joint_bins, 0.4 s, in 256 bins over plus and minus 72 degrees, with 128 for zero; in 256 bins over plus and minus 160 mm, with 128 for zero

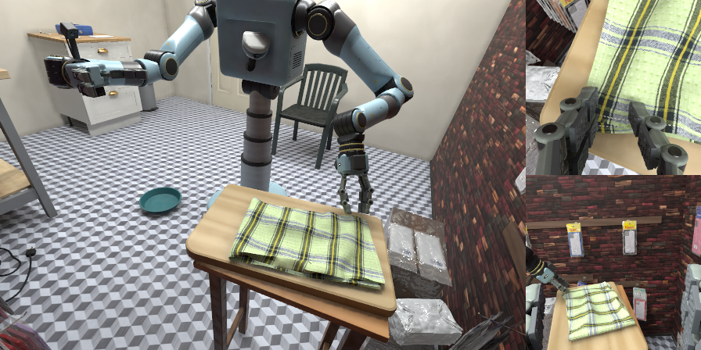R joints 59 -3 44 93 -87 99, 654 20 1041, 0 100 9, 100 0 -1, 104. L joints -11 56 112 20 -68 55, 432 538 767, 47 38 -80, 52 -85 -9, 28. Torso joints 376. Camera 996 544 1174, -75 -38 -54, -49 87 7

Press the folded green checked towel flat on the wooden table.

128 128 128 128 128 128 255 128 128 128 128 129 126 69 128
